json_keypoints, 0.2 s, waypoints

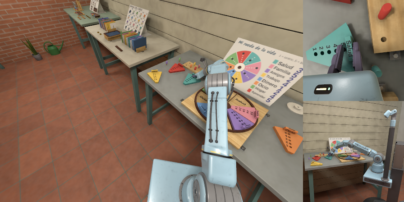R 830 -31 881, 47 53 -70, 75 -66 0, 23. Base. Camera 16 197 1448, 64 11 -76, 16 -99 0
{"arm": {"points": [773.5, -94.8, 965.2, 813.8, -16.6, 880.6, 846.2, -45.3, 880.7]}, "base": [0.0, 0.0, 0.000]}

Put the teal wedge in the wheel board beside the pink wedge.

{"arm": {"points": [773.6, -94.7, 964.9, 822.1, -23.9, 880.3, 838.0, -38.0, 880.4]}}
